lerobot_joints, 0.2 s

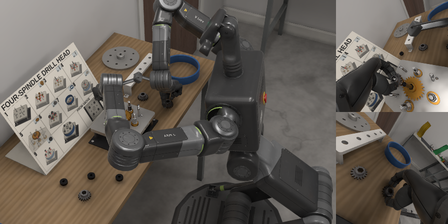R joints 129 11 -119 125 -64 92 17, 312 -120 26, 0 0 -100, -14 -99 0, 39, tips 15 20 124, 24 73 125, 6 74 125, -10 41 66, -21 39 59. L joints 118 41 -99 110 94 -52 18, 490 56 121, 1 -2 -100, -59 80 -2, 18, tips 14 -29 124, 23 -63 125, 6 -62 126, -10 -42 56, -22 -42 51. Torso joints 183. Camera -45 1357 1391, 17 -71 -68, -97 -23 0
{"right_j1.pos": 128.8, "right_j2.pos": 11.0, "right_j3.pos": -118.8, "right_j4.pos": 124.9, "right_j5.pos": -64.1, "right_j6.pos": 91.8, "right_j7.pos": 16.9, "right_grip.pos": 41, "right_thumb_x.pos": 14.7, "right_thumb_y.pos": 19.6, "right_thumb_z.pos": 124.3, "right_index_x.pos": 24.0, "right_index_y.pos": 73.5, "right_index_z.pos": 125.3, "right_middle_x.pos": 6.3, "right_middle_y.pos": 73.7, "right_middle_z.pos": 125.2, "right_ring_x.pos": -10.0, "right_ring_y.pos": 40.5, "right_ring_z.pos": 66.1, "right_little_x.pos": -20.9, "right_little_y.pos": 38.9, "right_little_z.pos": 59.5, "left_j1.pos": 118.4, "left_j2.pos": 41.2, "left_j3.pos": -98.5, "left_j4.pos": 110.1, "left_j5.pos": 93.8, "left_j6.pos": -52.3, "left_j7.pos": 18.0, "left_grip.pos": 19, "left_thumb_x.pos": 14.3, "left_thumb_y.pos": -29.4, "left_thumb_z.pos": 124.2, "left_index_x.pos": 23.5, "left_index_y.pos": -63.4, "left_index_z.pos": 125.3, "left_middle_x.pos": 5.7, "left_middle_y.pos": -61.6, "left_middle_z.pos": 125.5, "left_ring_x.pos": -10.1, "left_ring_y.pos": -42.5, "left_ring_z.pos": 56.0, "left_little_x.pos": -21.7, "left_little_y.pos": -41.7, "left_little_z.pos": 50.6, "t1.pos": 182.5}

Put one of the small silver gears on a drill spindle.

{"right_j1.pos": 128.8, "right_j2.pos": 11.0, "right_j3.pos": -118.8, "right_j4.pos": 124.9, "right_j5.pos": -64.1, "right_j6.pos": 91.8, "right_j7.pos": 17.0, "right_grip.pos": 41, "right_thumb_x.pos": 14.8, "right_thumb_y.pos": 19.4, "right_thumb_z.pos": 124.3, "right_index_x.pos": 23.9, "right_index_y.pos": 73.6, "right_index_z.pos": 125.3, "right_middle_x.pos": 6.3, "right_middle_y.pos": 73.5, "right_middle_z.pos": 125.1, "right_ring_x.pos": -10.0, "right_ring_y.pos": 40.5, "right_ring_z.pos": 66.2, "right_little_x.pos": -20.7, "right_little_y.pos": 38.9, "right_little_z.pos": 59.5, "left_j1.pos": 118.0, "left_j2.pos": 41.2, "left_j3.pos": -98.7, "left_j4.pos": 110.2, "left_j5.pos": 93.3, "left_j6.pos": -51.9, "left_j7.pos": 18.2, "left_grip.pos": 3, "left_thumb_x.pos": 15.2, "left_thumb_y.pos": -47.2, "left_thumb_z.pos": 119.1, "left_index_x.pos": 22.3, "left_index_y.pos": -53.8, "left_index_z.pos": 122.3, "left_middle_x.pos": 5.9, "left_middle_y.pos": -52.9, "left_middle_z.pos": 122.1, "left_ring_x.pos": -10.6, "left_ring_y.pos": -42.0, "left_ring_z.pos": 56.6, "left_little_x.pos": -21.3, "left_little_y.pos": -41.7, "left_little_z.pos": 50.5, "t1.pos": 182.6}
